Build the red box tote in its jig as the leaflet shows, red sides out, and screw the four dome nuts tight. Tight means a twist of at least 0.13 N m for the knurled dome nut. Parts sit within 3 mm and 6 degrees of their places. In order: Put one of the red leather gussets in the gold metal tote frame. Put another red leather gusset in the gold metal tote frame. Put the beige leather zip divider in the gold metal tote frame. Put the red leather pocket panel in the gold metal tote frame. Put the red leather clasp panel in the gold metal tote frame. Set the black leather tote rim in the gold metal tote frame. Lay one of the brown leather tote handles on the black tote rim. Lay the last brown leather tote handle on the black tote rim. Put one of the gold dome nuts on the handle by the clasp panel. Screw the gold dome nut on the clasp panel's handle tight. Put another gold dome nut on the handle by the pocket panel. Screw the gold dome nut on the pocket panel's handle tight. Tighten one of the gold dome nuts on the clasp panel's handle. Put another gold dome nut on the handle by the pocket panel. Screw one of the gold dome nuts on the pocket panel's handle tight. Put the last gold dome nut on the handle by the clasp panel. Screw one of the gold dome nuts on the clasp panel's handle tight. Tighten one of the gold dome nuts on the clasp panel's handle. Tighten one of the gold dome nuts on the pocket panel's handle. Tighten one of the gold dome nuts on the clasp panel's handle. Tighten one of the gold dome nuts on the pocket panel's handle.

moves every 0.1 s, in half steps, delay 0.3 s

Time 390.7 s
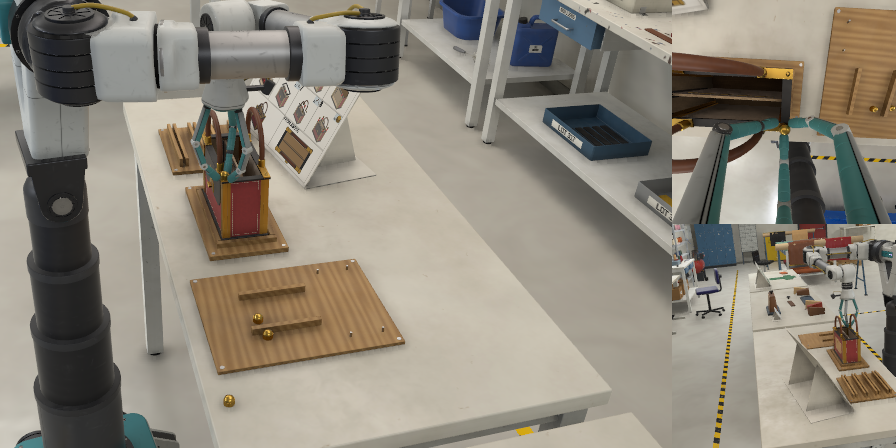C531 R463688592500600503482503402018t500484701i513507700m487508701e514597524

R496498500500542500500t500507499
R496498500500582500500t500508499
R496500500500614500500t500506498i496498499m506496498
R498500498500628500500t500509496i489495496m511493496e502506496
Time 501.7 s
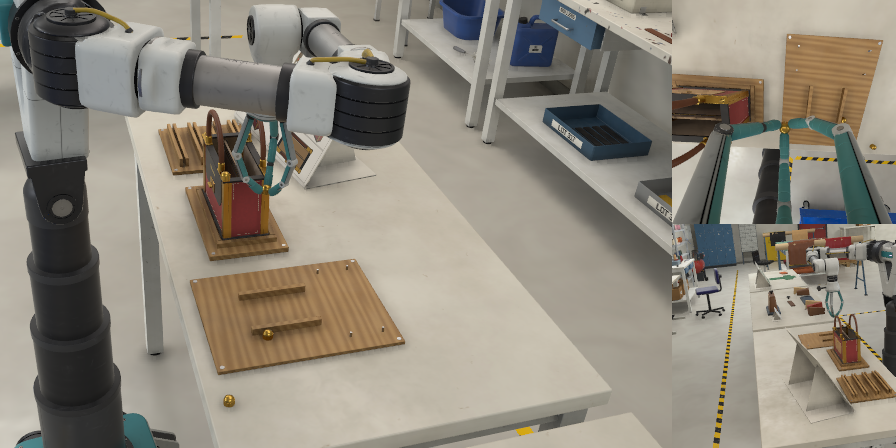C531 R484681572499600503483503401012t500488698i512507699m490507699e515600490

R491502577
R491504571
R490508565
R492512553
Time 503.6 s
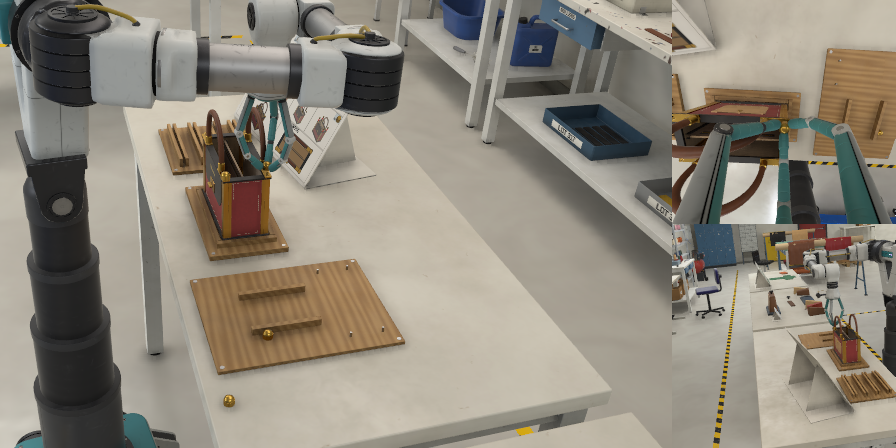C531 R482685599500600503483503402012t500488698i512507699m489506699e515603518

R498506502
R498504502
R498504500
R496504500
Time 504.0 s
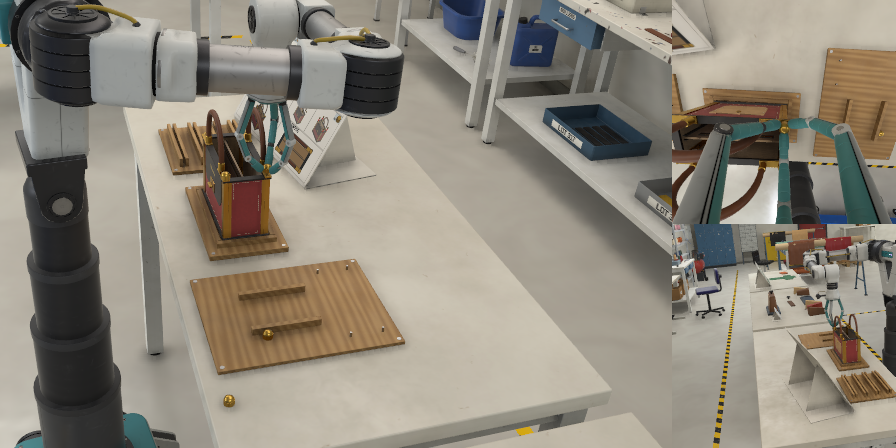C531 R482686599500600503483503402012t500488698i512507699m489506699e515603518

hold
hold
hold
R498500502498542500500
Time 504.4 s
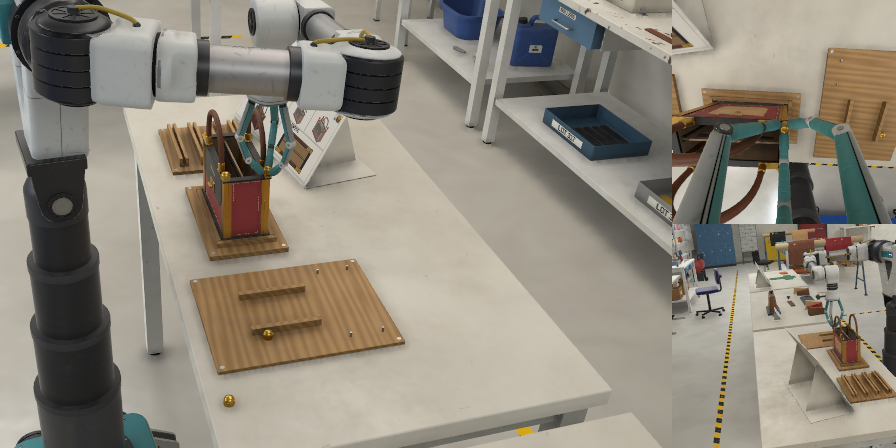C531 R482687599500600503483503402012t500488698i512507699m490506698e515604518

R498500502500584502500
R498500502500620502500
R498500500500632500500
R496502500500636500500m511491495
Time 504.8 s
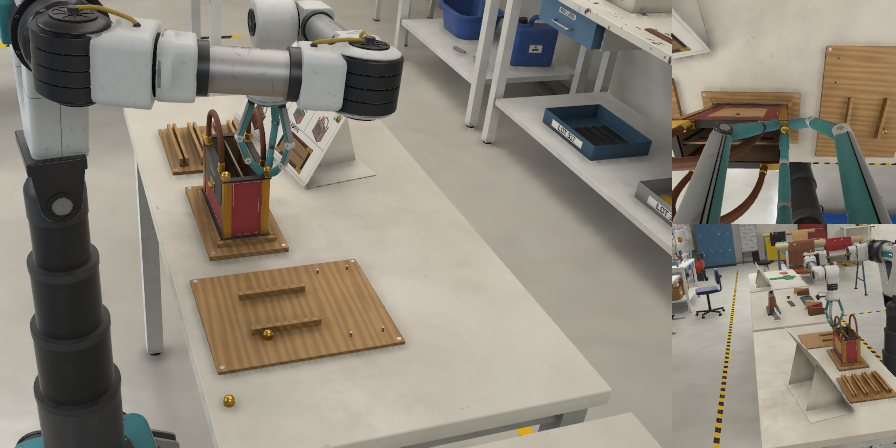C531 R482687598500600503473503404012t500488698i512506699m490507698e515604518

R496502500500630500500e500506496
R496500500500596500500
hold
hold
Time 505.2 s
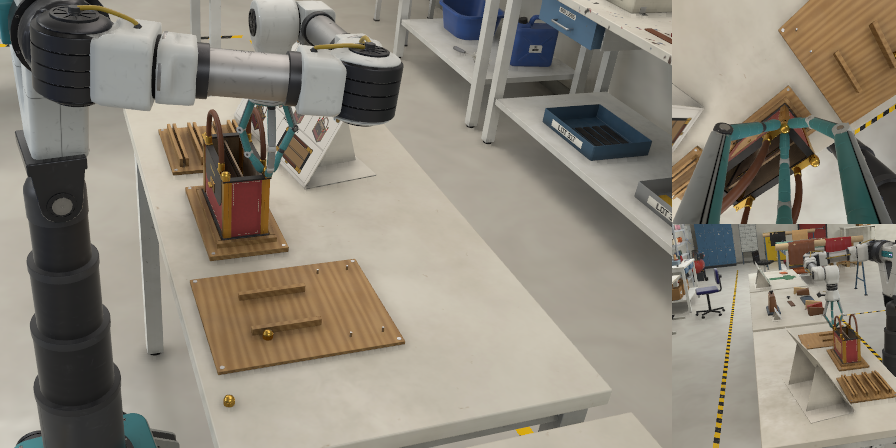C531 R482687596502600503416503446012t500488699i512506698m490506698e515606517

hold
hold
hold
R496500500500500500500t500505499i492496497m506497498
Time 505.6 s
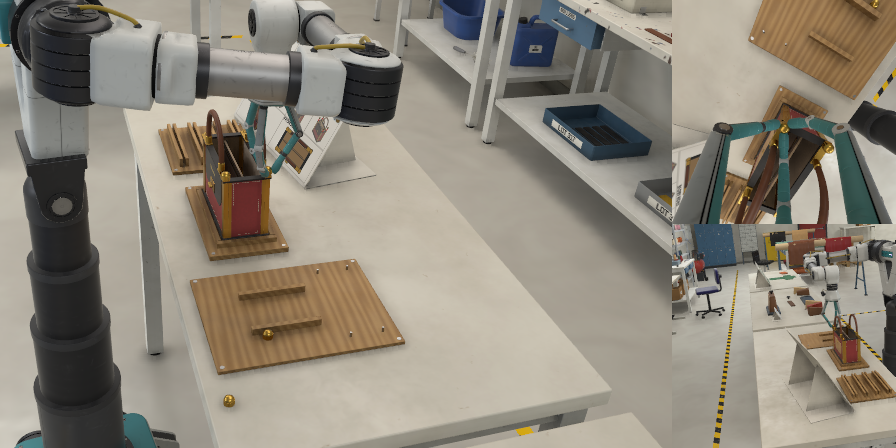C531 R481687596503600502403503475012t500487699i512506698m490505698e515606517

Rt500499500i500500501m500500501
R496500502500502500500i501500500m499500500
R496500502498494500500t500499500i501501500m499501500
R498500502498456500500t500498499i502501499m498501499
R498500500500414500500t500497500i502501500m497502500
R498498500500380500500t500496500i503502500m497502500
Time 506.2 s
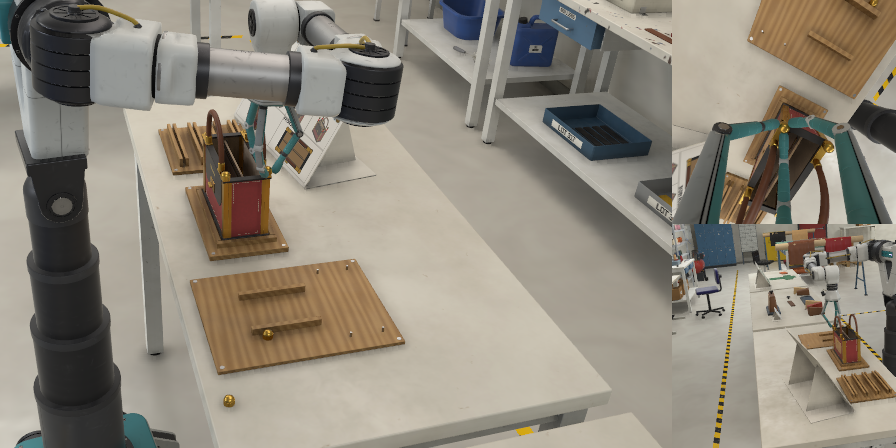C531 R481687596503600502403503476015t500485699i513506699m489506699e515606517

R498498500500364500500t500498500i502501500
R496498500500360498500t500498500i501501500m497502500
R496498502500366498500i501501501m497502501
R496498500500402500500t500498501i501502501
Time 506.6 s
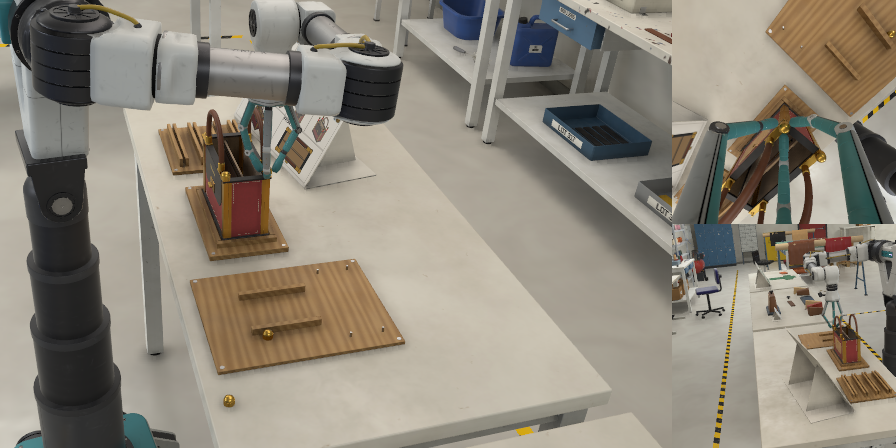C531 R482688596502600502417503444021t500482699i516508699m486508698e515606518

R498498500500444500500
hold
Rm499500500
hold
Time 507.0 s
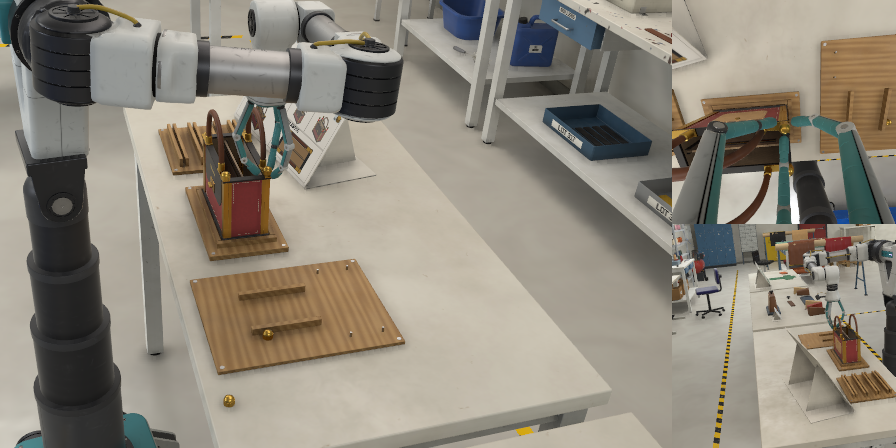C531 R482688599500600503476503403027t500480699i518509699m483510699e515605518

R496498502
Rt500505500i496498500m504498500
hold
R496498500500502500500t500505500i496498500
Rt500504500i496498500m504498500
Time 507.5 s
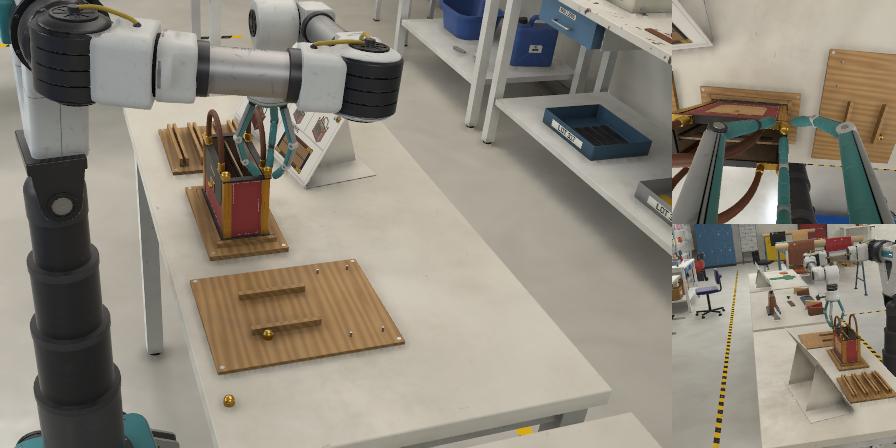C531 R482688599500600503485503401028t500479700i518510699m482510699e515605518

Rt500502499i498498499m502499499
R496498502500502500500t500506498i492495497m508496497
Rt500508497i489494496m510494496
R496498502t500505499i493497498m505497499
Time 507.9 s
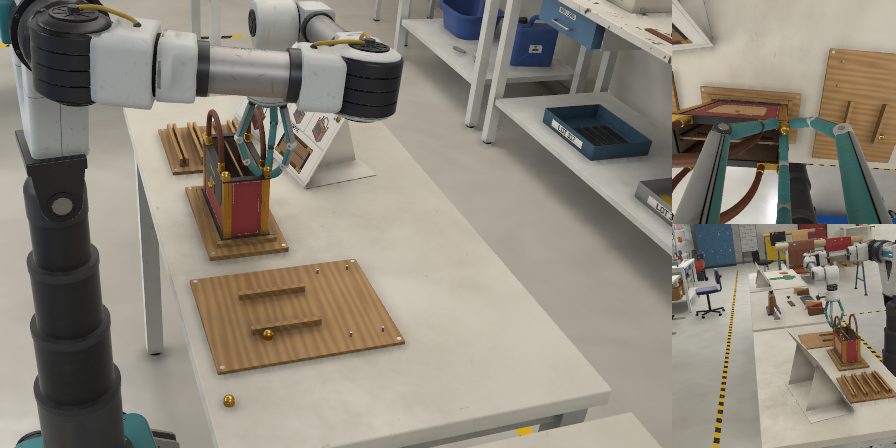C531 R482688599500600503485503401018t500485700i513508700m486508699e515605518

Ri492496497m506496498
Rt500506498i490494496m507495497
Rm508495497
Rt500507498
R498498500500508500500
R498498500500544500500t500506498e500498496
R498498500500586500500
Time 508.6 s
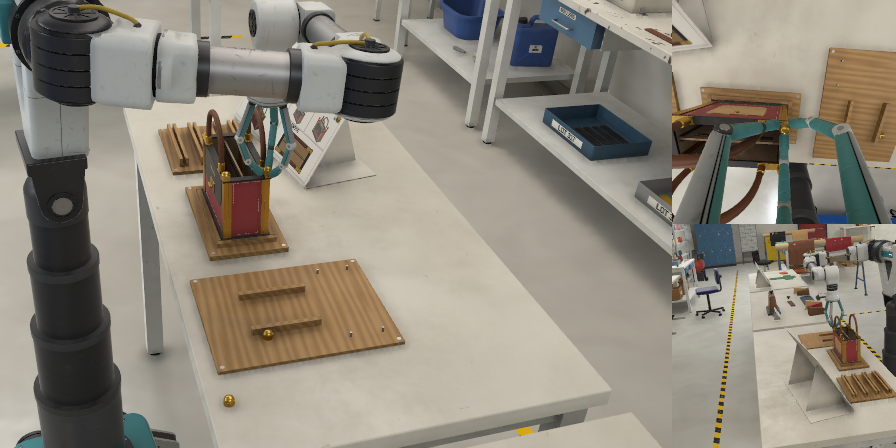C531 R482688599500600503484503401013t500488699i512507699m489507698e515605518

R496498500500618500500
R496498500500634500500i489496497m508494497
R496498500500638500500
R496498500500632500500t500505498i490498497m506495497e500506498
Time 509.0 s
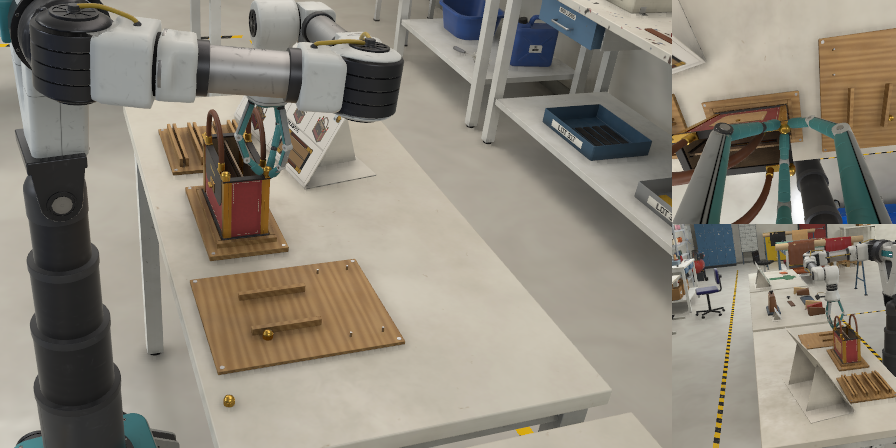C531 R482688598500600503458503409013t500488699i513506699m489507698e515605518

R496498500500596500500t500502499i497499499m502499499
R496498500500556500500t500500499i501500500m500501500
Rt500499500i502501500m499501500
R496498502500500500500t500499500i502502500m498501500
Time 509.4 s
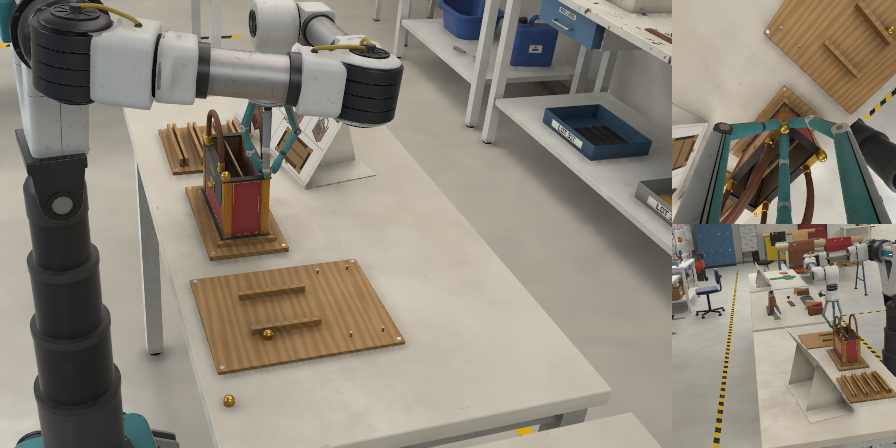C531 R481688596502600502408503462013t500487699i513506699m489506698e515606517

R496498502500458500500t500498500i502502500m497501500
R498498502500414500500t500497500i503502500m497502500
R498498500500380498500t500497500i502501500
R498498500500364498500t500497500i501501500m498501500
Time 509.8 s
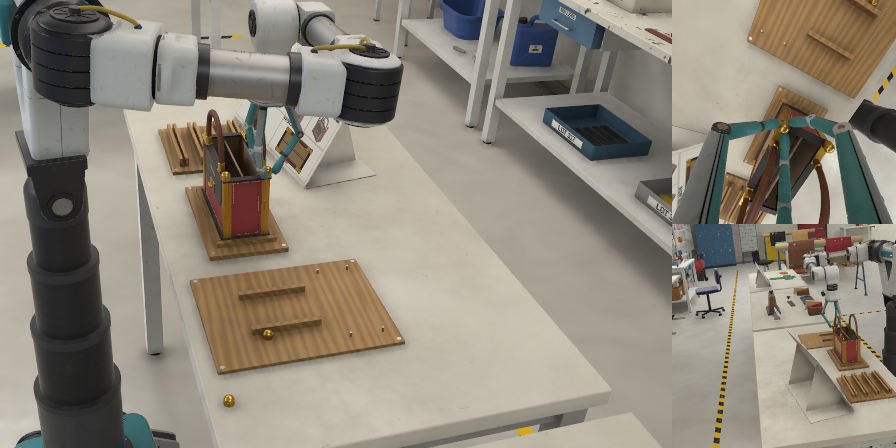C531 R481688596502600502403503475018t500485699i515507699m488508698e515606517

R496498500500360498500t500498501i500502500m498501501
R496498502500366500500t500501501i497500500m500499501
R496498502500402500500t500503501i496499501m502498501
Rt500505500i496498500m503497500
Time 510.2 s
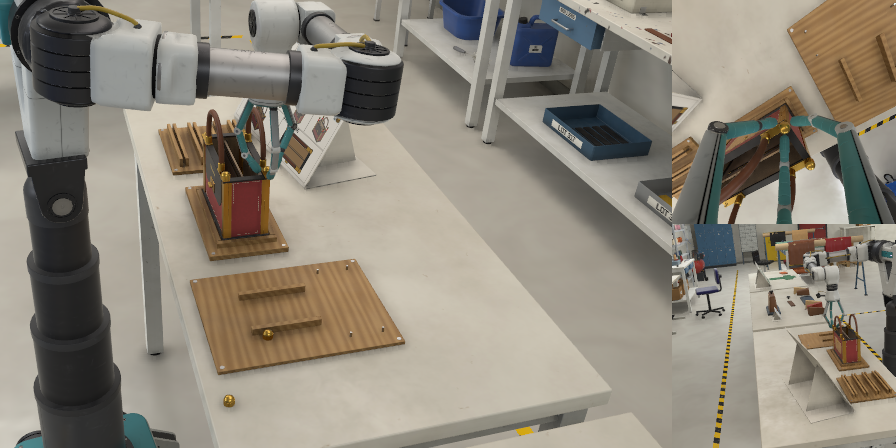C531 R482688597501600503437503423024t500481699i517508699m485510698e515606517

Rt500505500i496498500m504497500
Rt500503499i496498498m503498499
Rt500505497i491495496m508496497
Rt500508496i487492494m511494495
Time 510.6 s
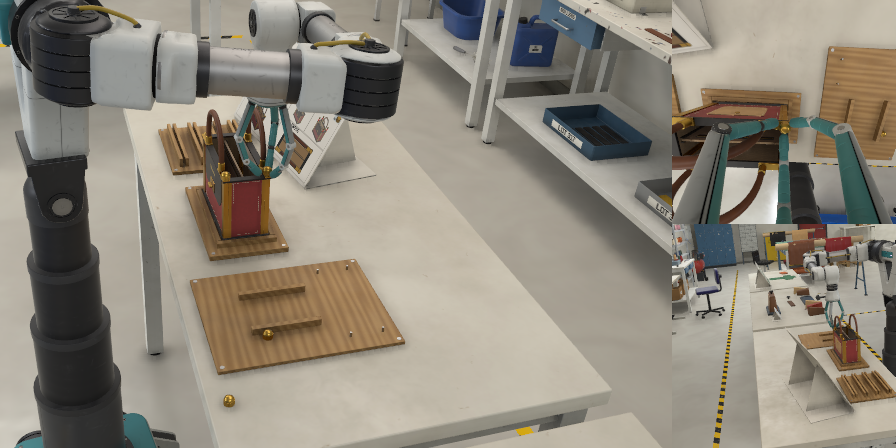C531 R482688599500600503483503401019t500485700i514508700m486508699e515605518

Rt500506498i490494496m508496497
Rt500504499
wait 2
R498498502500544500500e500496498
R496498500500588500500
R498498500500622500500
R498498500500634500500
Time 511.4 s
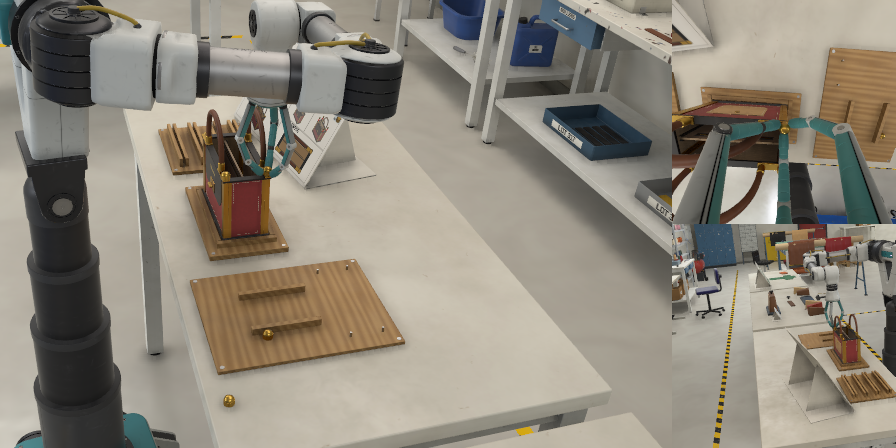C531 R482688599499600503484503401013t500488698i513507699m489506698e515605518

R498498502498638500500t500505498i488496496m507495497
R496498500498634500500i491497497m506496497
R496498502500598500500t500502499i497499499m502499499
R496498500500556500500t500499500i501500500m500501500
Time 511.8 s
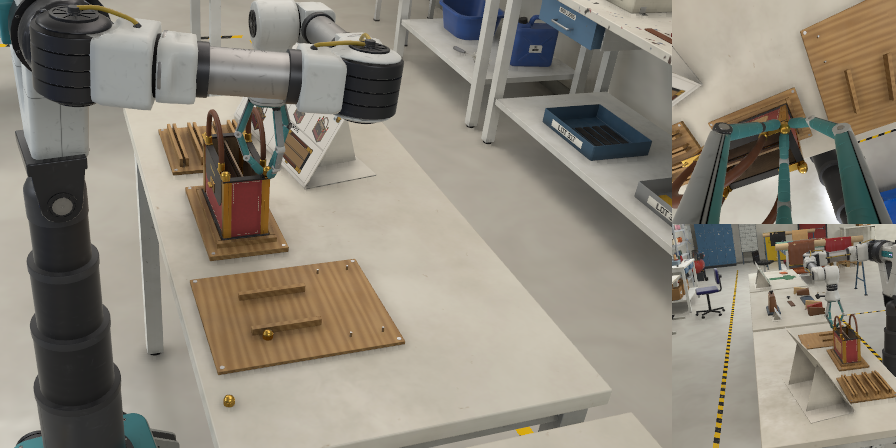C531 R482688597501600503435503424013t500487698i513507699m490506698e515605517

Rt500499500i502500500m499501500
R496498500500500500500t500498500i502501500m498501500
R498498500500458500500t500498500i502501500m497501500
R498498500500414500500t500497500m497502500
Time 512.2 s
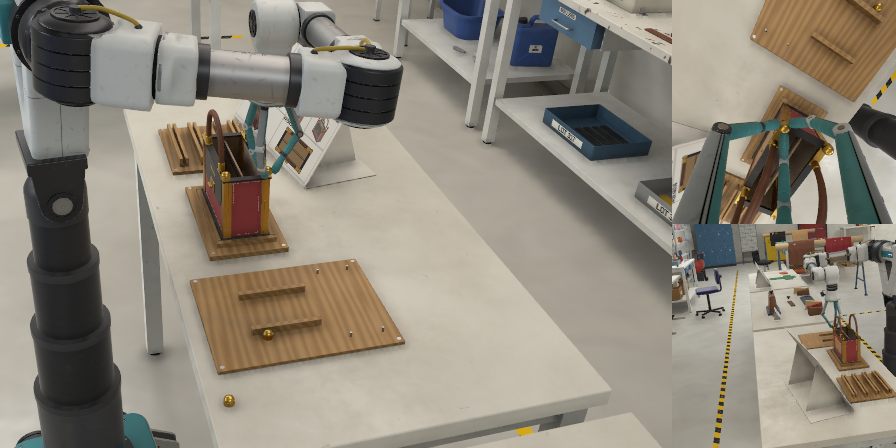C531 R481688596502600502403503474015t500486698i514507699m489507698e515607517

R498498500500380498500t500498500i501501500m497502500e502486496
R498498502500364498500t500498501i501501500m497502501
R496498502500360498500t500498501i501502500m497501501
R496498502500366500500t500500501i498500500m500500501
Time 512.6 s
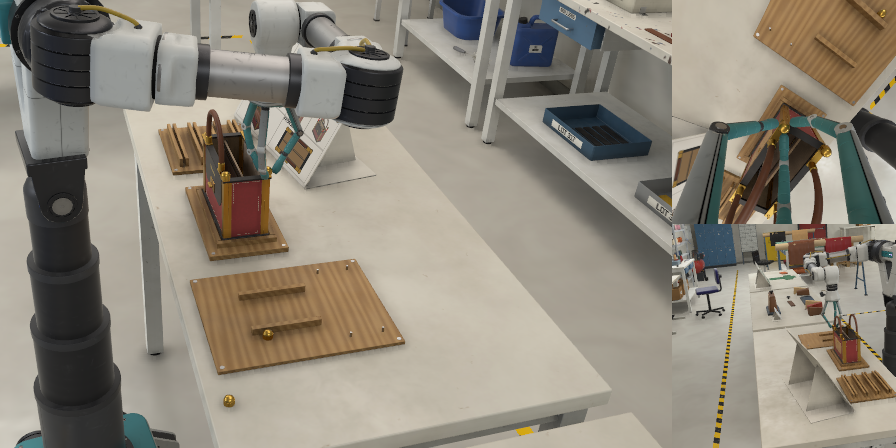C531 R481688596502600502409503460020t500484698i516508699m487508698e515607517

R496498500500402500500t500504501i497499501m503498501
Rt500504500
Rt500505500i496498500m504497500
Rt500503499i496498499m504498499
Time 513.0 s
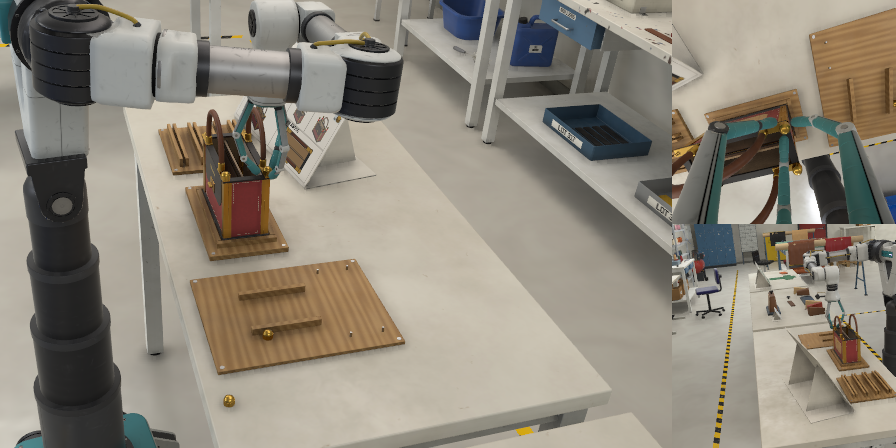C531 R482688598501600503461503408025t500481699i516510699m484510699e515605518

R498498502t500507498i491495497m509495497
Rt500509497i489493496m511494496
Rm510494496
hold
